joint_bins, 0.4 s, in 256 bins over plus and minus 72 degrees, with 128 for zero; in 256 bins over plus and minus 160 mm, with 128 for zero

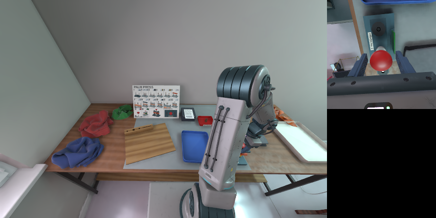R joints 6 29 -50 120 33 46 13, 345 -305 958, 1 2 -100, 100 -1 1, 62. Torso joints 535. Base. Head 0 42. Camera 7 150 1554, 74 0 -67, 0 -100 0

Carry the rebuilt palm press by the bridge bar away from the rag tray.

126 126 126 127 125 130 130 161 128 128 128 128 128 128
